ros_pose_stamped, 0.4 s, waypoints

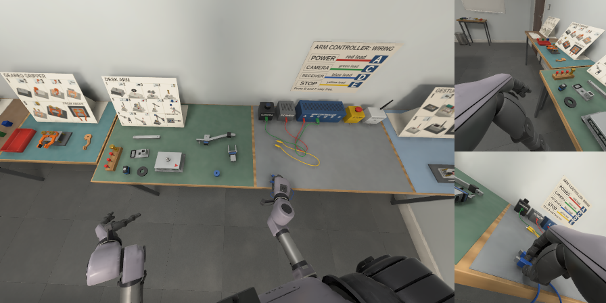R 327 -325 831, 30 -17 -94, 77 -54 34, 5, tips 15 37 123, 21 57 125, 5 57 125, -11 40 61, -27 38 55. L 367 370 993, 54 -29 -79, -28 -95 15, 96, tips 15 12 123, 26 -105 124, 5 -106 125, -16 -106 122, -40 -102 103. Base. Head -18 65. Camera 218 -19 1656, 40 -13 -91, -31 -95 0
right_pose: {position: {x: 0.3268, y: -0.3248, z: 0.8309}, orientation: {x: 0.871, y: 0.458, z: 0.096, w: 0.147}}
right_gripper: {position: 0.0046}
right_thumb: {thumb_x: 0.0152, thumb_y: 0.0370, thumb_z: 0.1234}
right_index: {index_x: 0.0213, index_y: 0.0566, index_z: 0.1251}
right_middle: {middle_x: 0.0050, middle_y: 0.0567, middle_z: 0.1246}
right_ring: {ring_x: -0.0114, ring_y: 0.0401, ring_z: 0.0608}
right_little: {little_x: -0.0271, little_y: 0.0376, little_z: 0.0548}
left_pose: {position: {x: 0.3675, y: 0.3697, z: 0.9932}, orientation: {x: 0.940, y: -0.115, z: 0.301, w: 0.115}}
left_gripper: {position: 0.0960}
left_thumb: {thumb_x: 0.0150, thumb_y: 0.0120, thumb_z: 0.1231}
left_index: {index_x: 0.0259, index_y: -0.1054, index_z: 0.1244}
left_middle: {middle_x: 0.0050, middle_y: -0.1062, middle_z: 0.1253}
left_ring: {ring_x: -0.0161, ring_y: -0.1063, ring_z: 0.1217}
left_little: {little_x: -0.0397, little_y: -0.1020, little_z: 0.1032}
base: {forward: 0.0000, left: 0.0000, turn_left: 0.000}
head: {pan: -0.314, tilt: 1.135}

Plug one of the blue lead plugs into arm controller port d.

right_pose: {position: {x: 0.3270, y: -0.3246, z: 0.8564}, orientation: {x: 0.872, y: 0.458, z: 0.096, w: 0.147}}
right_gripper: {position: 0.0000}
right_thumb: {thumb_x: 0.0174, thumb_y: 0.0569, thumb_z: 0.1159}
right_index: {index_x: 0.0203, index_y: 0.0464, index_z: 0.1214}
right_middle: {middle_x: 0.0050, middle_y: 0.0482, middle_z: 0.1205}
right_ring: {ring_x: -0.0114, ring_y: 0.0411, ring_z: 0.0578}
right_little: {little_x: -0.0271, little_y: 0.0386, little_z: 0.0528}
left_pose: {position: {x: 0.3674, y: 0.3698, z: 0.9931}, orientation: {x: 0.940, y: -0.115, z: 0.301, w: 0.115}}
left_thumb: {thumb_x: 0.0150, thumb_y: 0.0119, thumb_z: 0.1231}
